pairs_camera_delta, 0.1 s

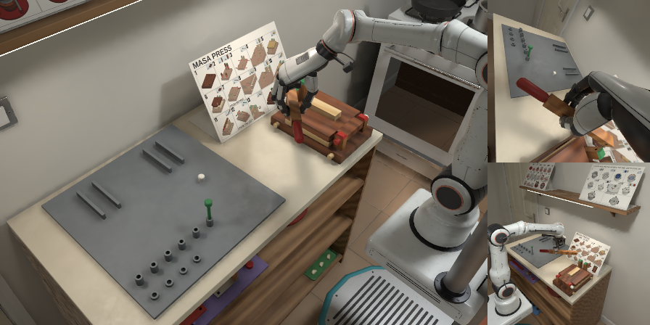R 155 -165 1361, 2 70 71, -100 3 -1, 24, tips 21 44 176, 33 89 178, 8 89 178, -14 61 80, -31 60 73. Base. Camera 1070, 1 -71 -71

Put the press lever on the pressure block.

position x=+24 y=-11 z=+10 rotation rx=+0.1 ry=-4.0 rz=-4.5 grip=-15 thumb thumb_x=+1 thumb_y=+25 thumb_z=-8 index index_x=-2 index_y=-12 index_z=-4 middle middle_x=-1 middle_y=-14 middle_z=-6 ring ring_x=+0 ring_y=+0 ring_z=+0 little little_x=+1 little_y=+0 little_z=+0 | base forward=+0 left=+0 turn_left=+0.0
